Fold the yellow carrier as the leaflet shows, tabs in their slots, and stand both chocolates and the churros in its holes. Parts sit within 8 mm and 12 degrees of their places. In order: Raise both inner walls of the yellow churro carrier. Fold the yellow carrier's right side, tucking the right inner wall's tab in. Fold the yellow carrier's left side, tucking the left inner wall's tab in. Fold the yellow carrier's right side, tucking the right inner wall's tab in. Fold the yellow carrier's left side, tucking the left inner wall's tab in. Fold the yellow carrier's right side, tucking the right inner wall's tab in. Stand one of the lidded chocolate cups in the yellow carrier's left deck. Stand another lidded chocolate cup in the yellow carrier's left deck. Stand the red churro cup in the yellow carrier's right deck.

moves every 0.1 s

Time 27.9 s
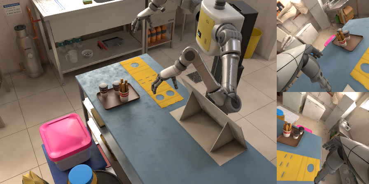C541 R505684618500600500402500481104t509490633i525612635m507613635r489613631e512645708 L533706500500600500598500519104t509510633i525388635m507387635r489387631e616718482

R501499501 L501499501
R501498502 L501497501
R501494502e500495500 L501493501e499494500
R501487502e500489500 L501487501e499488500
R501481501e500483500 L501480501e499482500
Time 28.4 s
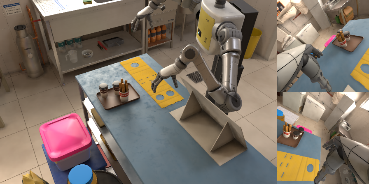C541 R505680618500600500402500481104t509490633i525612635m507613635r489613631e512643708 L533703500500600500598500519104t509510633i525388635m507387635r489387631e616716482

R502476501e500480500 L502476502e497478499
R501474501e500478500 L501473502e496476499
R501475501e500478500 L501474501e497476500
R501475501e500478500 L501475501e498476500
R501478502e500480500 L501478501e499479500
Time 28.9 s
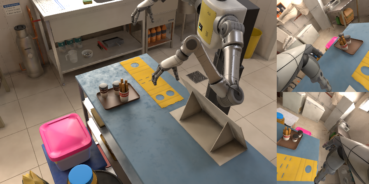C541 R505668618500600500402500481104t509490633i525612635m507613635r489613631e512631707 L533690500500600500598500519104t509510633i525388635m507387635r489387631e615704482

R501480502e500481500 L501479502e499480501
R501478501e500480500 L501477502e498478500
R501477501e500480500 L501477502e498478500
R502479501e500481500 L501479501e499480500
R501480502e499482500 L501480501e499481501
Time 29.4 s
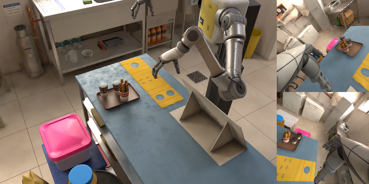C541 R505657618500600500402500481104t509490633i525612635m507613635r489613631e512620707 L533680500500600500598500519104t509510633i525388635m507387635r489387631e615693482

R501479502e499481500 L501479501e499479501
R501477502e500479500 L501476501e498477500
R502477501e500479500 L501476502e498478500
R501479501e500480500 L501478502e499479500
R501479501e500480500 L501478501e499479500
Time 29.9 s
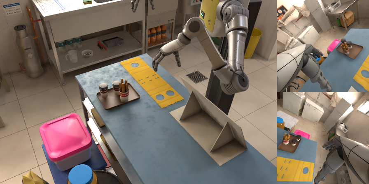C541 R505647618500600500402500481104t509490633i525612635m507613635r489613631e512609707 L533670500500600500598500519104t509510633i525388635m507387635r489387631e615682482

R501479502e500481500 L501478501e499479500
R501478502e499481500 L501478501e499479501
R501481502e499482500 L501482502e501481502
R501487501e499486500 L501487502e502486502
R502494501 L502493502e500493502
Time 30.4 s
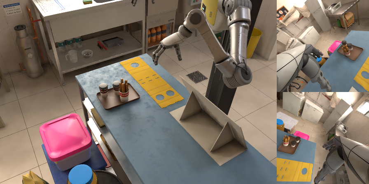C541 R505638618500600500402500481104t509490633i525612635m507613635r489613631e512600707 L533660500500600500598500519104t509510633i525388635m507387635r489387631e616673482

hold
L501498501
hold
hold
hold
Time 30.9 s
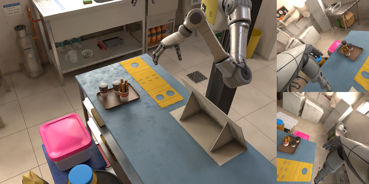C541 R505638618500600500402500481104t509490633i525612635m507613635r489613631e512599707 L533660500500600500598500519104t509510633i525388635m507387635r489387631e616672482

B499499506
B498498518
B496497533
B494495547
B492494559
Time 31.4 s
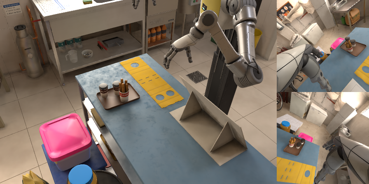C541 R508638607500600500404500471104t509490633i525612635m507613635r489613631e507599698 L548660492500600500596500529104t509510633i525388635m507387635r489387631e629672483

B490493569
B490492575
R501499502 B490492577
B490492576
B490492572
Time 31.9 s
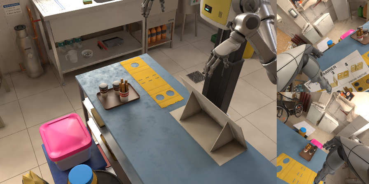C541 R522638579500600500415500447104t509490633i525612635m507613635r489613631e497599668 L591660479500600500585500553104t509510633i525388635m507387635r489387631e670672491

B491493564
B493495553
B495496539
B497497525
hold
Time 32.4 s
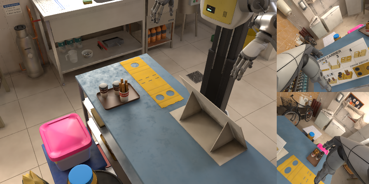C541 R533638566500600501424500435104t509490633i525612635m507613635r489613631e494599647 L615660477500600500576500565104t509510633i525388635m507387635r489387631e695672502

hold
hold
hold
hold
hold
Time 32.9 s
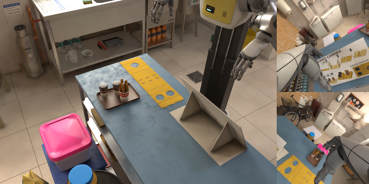C541 R533638566500600500424500435104t509490633i525612635m507613635r489613631e494599647 L615660477500600500576500565104t509510633i525388635m507387635r489387631e696672502

hold
hold
hold
Li499500500m500503500
Li497500500m499521497r499514501
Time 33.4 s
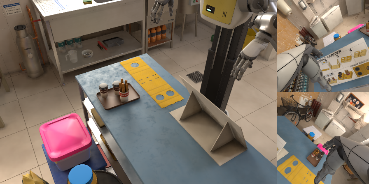C541 R532638566500600500424500435104t509490633i525612635m507613635r489613631e494599647 L615660477500600500576500565104t509510633i524387635m506390635r489387631e695672502

R501499502 Li494500500m499551481r499542493
Li493500500m500558455r500565465
Lm501539452r501551446
Lm501514467r502525454
hold
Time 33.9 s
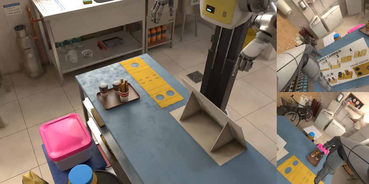C541 R533638566500600500424500435104t509490633i525612635m507613635r489613631e494599647 L615660477500600500576500565073t509510633i517389635m506453583r489457578e695672502

Lm500501496r501501493
Lr500499495
Ri499500500m500497500
Ri497500500m499479497r499486501
Ri494500500m499449481r499458493
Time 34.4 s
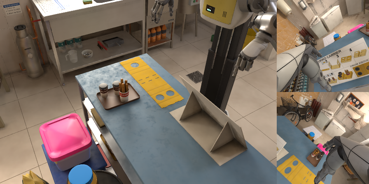C541 R532638566500600500424500435103t509490633i524612635m506606635r488610632e494599647 L615660477500600500576500565072t509510633i517389635m506453581r489457572e695672502

Ri493500499m500442455r500436464
Rm501461452r501450445
Rm501486467r502476454
Rr501495479
Rm500499496r501499493
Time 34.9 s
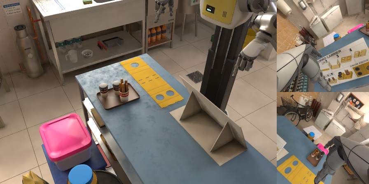C541 R532638566500600500424500435073t509490633i517612634m506547582r489543576e494599647 L615660477500600500576500565072t509510633i517389635m506453581r489457572e695672502

Rr500500495
hold
hold
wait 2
R501501502500500499500
R504504503500500496500
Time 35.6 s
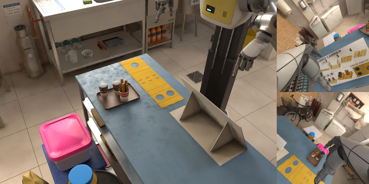C541 R533638566501600500424501435073t509490633i517612634m506547581r489543572e494599647 L615660477500600500576500565072t509510633i517389635m506453581r489457572e695672502

R508509505500500491500
R513513506499500486500e496514509
R517515507499500481500e495517513
R522516509499501476500e495521515
R526515510499502471500e494527519
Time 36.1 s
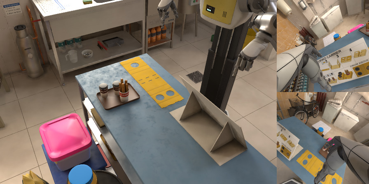C541 R542645569531595500427524435073t509490633i517612634m506547581r489543571e492606652 L615660477500600500576500565072t509510633i517389635m506453581r489457572e695672502

R529512510498504467500e494529524
R531507510498507462500e495533527
R531500510498510456500e497537531
R527490508498514452500e499540535
R518481504498518448500e502540539
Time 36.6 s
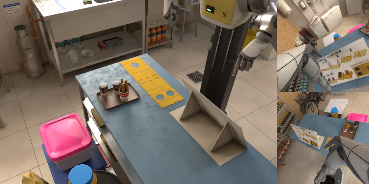C541 R558645572581558490447563443073t509490633i517612634m506547581r489543571e490622665 L615660477500600500576500565072t509510633i517389635m506453581r489457572e695672502

R505473500499523445500e505539543
R486468496500528443500e509538546
R465468493502532440500e512537550
R441474492504537438500e516535551
R416488494507541437500e520534552
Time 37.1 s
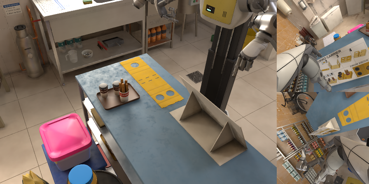C541 R543626566571465439511591460073t509490633i517612634m506547581r489543571e494639689 L615660477500600500576500565072t509510633i517389635m506453581r489457572e695672502

R395508501510545437500e523529553
R379534514512549437500e526522553
R373563533515553438500e529518553
R376590555518555440500e531512552
R389615581521557441500
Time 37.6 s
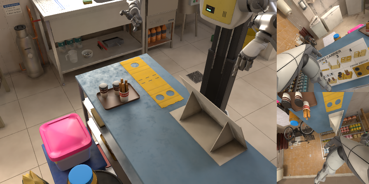C541 R477654579453472416558562447073t509490633i517612634m506547581r489543571e507647716 L615660477500600500576500565072t509510633i517389635m506453581r489457572e695672502

R411632605524557443500e531499545
R439629620525556447500e529496539
R465608615523550454500e522496528
R484577591518540462500e513499515
R495548561512531468500e505502505
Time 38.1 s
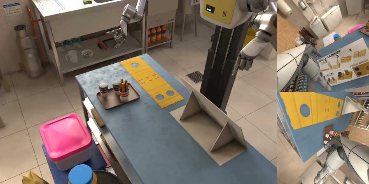C541 R451710633417552481545542421073t509490633i517612634m506547581r489543571e520646734 L615660477500600500576500565072t509510633i517389635m506453581r489457572e695672502

R504530538508523471500e501505499
R513522526506518472500e500508497
R520517519504513472500e499507496
R527513513503509473500e498505496
R531508508501506474500e498505496
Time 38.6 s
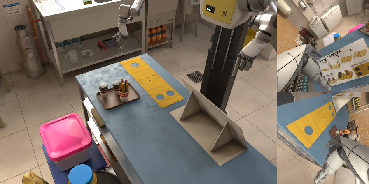C541 R461722645448586504541528413073t509490633i517612634m506547581r489543571e521648734 L615660477500600500576500565072t509510633i517389635m506453581r489457572e695672502

R533504504500504475500e500508497
R533500501499502476500e499507496
R533496499499500478500e499505497
R531493497498499480500e499505497
R528492497497498482500e499505497
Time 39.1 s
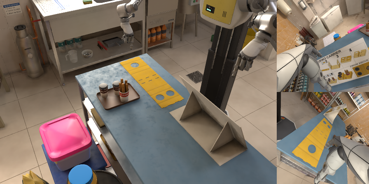C541 R477722646480598503546512412073t509490633i517612634m506547581r489543571e521650734 L615660477500600500576500565072t509510633i517389635m506453581r489457572e695672502

R524491496497497485500e499504497
R520491497497497488500
R516491497497498490500
R512493498498499493500
R508496499499499496500
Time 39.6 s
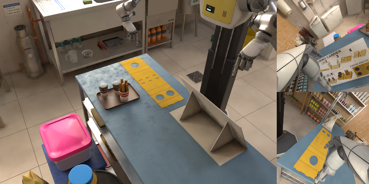C541 R487719644500600498551498414073t509490633i517612634m506547581r489543571e522651734 L615660477500600500576500565072t509510633i517389635m506453581r489457572e695672502

R504498500
R501499500500500499500
hold
R501499500
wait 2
R502498501
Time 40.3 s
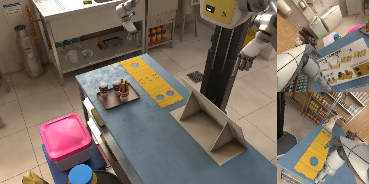C541 R487719644502600498551497414073t509490633i517612634m506547581r489543571e521651733 L615660477500600500576500565072t509510633i517389635m506453581r489457572e695672502

hold
hold
hold
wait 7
R502505501t500503501i499496501 L492505510500503500500t500497501i499501500e507493498
R502511501t501506501i500490502 L482512520500507500500t501494501i499504501e514485496
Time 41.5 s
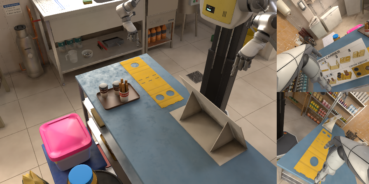C541 R488720644502600498551497414071t509491633i516610634m506547581r489543571e522651734 L612662479500600500578500563070t509509633i516392635m506453581r489457572e696671502

R501516501t502509500i500488501 L473519530500510500500t502491500i500507500e508488495
R501518500t502510500i500488500 L469522536500512501500t502490500i500508500e493502498
R501522500t502510500i500489498 L465524539500513502500t501490500i500507499
R500525500t502510498i500490494 L464524539500514502500t502490498i500507499
R501527501t502510494i500494495 L464525539501514501500t502490495i500508496
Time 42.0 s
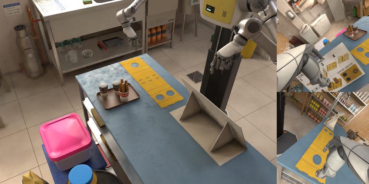C541 R488731644502600498551497414044t512508633i517589631m506547581r489543571e523658731 L595673497500600499589500545047t512492633i516405635m506453581r489457572e692672501

R501527501t502508494i500496495 L465524540501514501500t502492493i500510492
R502527501t501505495i500498497 L465524540501513501500i500505495
R502526500t500502500i500496499m500500499 L464524540500513501500t501498498
R501523500t500506500i500492499m500500497r500501498 L464524539500514501500t500495499i500504500m500500499r500500499e465522510
R501520500t500501500i500499500m500501500r500501500 L464524539500514502500t500500499i500501498
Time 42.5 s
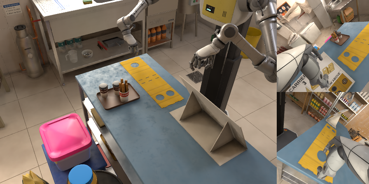C541 R488744644502600498551497414033t513516628i516584628m506547579r489543571e524666728 L578685514500600500597500525035t513485627i516412629m506453580r489457571e676681503

R501516500t500503499i500498499m500500499r500500499 L465525540501514502500t500499501i500502500
R502514500t500497498i500505500m500500502r500500501 L465524540500513501500t500496500i501505499m500500498r500500498
R502507500m500500501 L465524539500513501500t500501499i500500499m500500501r500500501
Rt500498499r500500501 L465524538500513501500t500502499r500500501
L465524538501513501500
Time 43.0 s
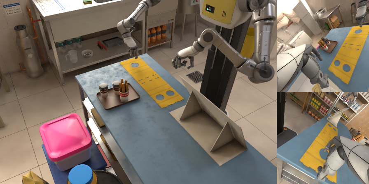C541 R488750644502600498551497414036t513515626i516587628m506547580r489544571e525669726 L558699536500600500600500500034t514484626i516414627m506453580r489457571e659689510

L466524539501513501500
R501499500 L466524539500514502500
L466526537500514502500
L470533532501514502500
L477542525501514501500
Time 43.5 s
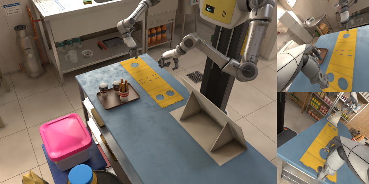C541 R488750644502600498551497414036t513515626i516587628m506547580r489544571e525669726 L540714554499600501597501476035t513485626i516414627m506453581r489457571e643693517

L488550515500514501500
L497554506500514502500
L502557501501513502500
L503557499501511501500
L502549499500507501500
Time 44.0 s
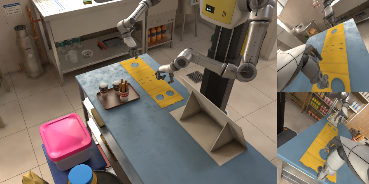C541 R488749644501600498551497414036t513515626i516587628m506547580r489544571e525669726 L538742556498600501589502455035t513485626i516414627m506453581r489457571e645697521

L501538500
L501522500
hold
hold
R502499500
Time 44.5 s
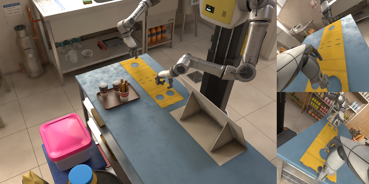C541 R488750644502600498551497414036t513515626i516587628m506547580r489544571e525669726 L538750556498600501589502454035t513485626i516414627m506453581r489457571e646699523

hold
hold
L502499500
L503499500
hold
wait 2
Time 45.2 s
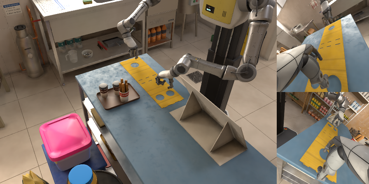C541 R488750644502600498551497414036t513515626i516587628m506547580r489544571e525669726 L538749556498600501589503454035t513485626i516414627m506453581r489457571e646699523

R503504505493500496500 L506504501504500507500
R505509509487500493500 L509509503507500513500
R505514508489500494500 L509514503506500511500
R503514503 L505515501
R501512500 L502513499
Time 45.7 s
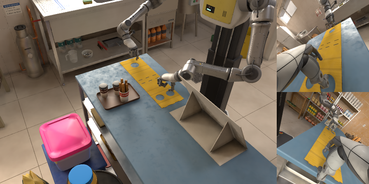C541 R489755646509598485550482415036t513515626i516587628m506547580r489544571e529674726 L540755558485599508587517455035t513485626i516414627m506453581r489457571e655702526

R501508499 L500509499
R501504500 L501504500
R501502500 L502502501
hold
hold
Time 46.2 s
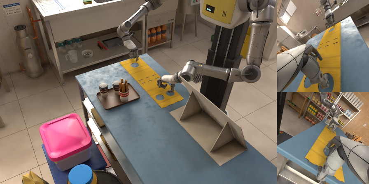C541 R489757646509599485550483415035t514516625i516587628m506547580r489544571e529676724 L540757558485599508588517455035t514485626i516414627m506453581r489457571e654703527

L501501500
Rt500499501
L500501501
R504500497 L497501505
R507499494 L496501509
R513500499t500499501 L504501512
R520500508 L516501514
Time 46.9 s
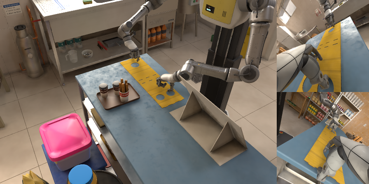C541 R492757646508599486550483415038t513513626i516587628m506547580r489544571e529676725 L540757561485599507588516455036t513486626i516414627m506453581r489457571e653704528

R532500517t500501501 L530501519
R542500522 L540501524e537513517
R546501524 L544501526
R544501524t501503500 L543501525t500499501
R536501519 L535501520
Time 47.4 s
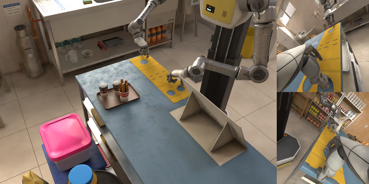C541 R509757656508599486550484415038t513513627i516587628m506547580r489544571e540670739 L557757571485599507588517455036t513486626i516414627m506453581r489457571e671709536

R526501515t501504500 L526501514501501500500
R512499513 L518499505501508500500
R503497514499500499500t500502500i500498498e503491507 L515496495500514501500i500502498
R504497518495501502500i500498499 L515491487498516505500t500499500i500501500
R512496522490502504500t500506499i500493499m500500499r500500499 L519488483496515508500t501493498i501506499m500500498r500500499
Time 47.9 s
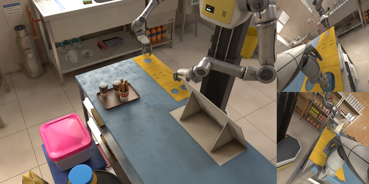C541 R515756665507598481550480416034t514516627i517585626m506547580r489544571e546666746 L567755571482598508577519439034t514485627i516415626m506453581r489457571e677703527

R520497522488501501500t500500499i500499499m501500500r500499500 L529489479499516508500t500499498i500501498m500499500r500500501
R521497517489501497500t501502496i500499497m501500500 L537492476503518506500t501498496i500501498r500500501
R514498508493500496500t500504499i501496499m500500499r500500499 L540497469505519504500t500495499i500505499m500500499r500500499
R505499501497500498500t500499499i500501499m499500500r500501500 L540501464505519503500t500501500i500500499m500501500r500500499e494429442
Rt500500501i500500499 L534505466505514502500t500501501i500500499
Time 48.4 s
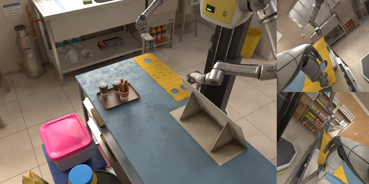C541 R522755670509594468548468418029t514519624i517581624m506547580r489544571e556667751 L586753558476595518553528420028t514480624i517419624m506453580r489457571e682677501

Rt500499498i499503499m500500501r500500501 L528508473505508501500t500502498i500497499m500500501r500500501
L518506485503504500500
Rt500500498 L509502495
hold
hold
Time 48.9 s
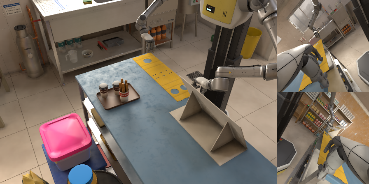C541 R522755670509594468548468418030t514519622i516583623m507547580r489543572e556667751 L591755553476595522549531418030t514481622i517418623m506453580r489457572e683668496

R500500500
hold
hold
hold
R501500500
hold
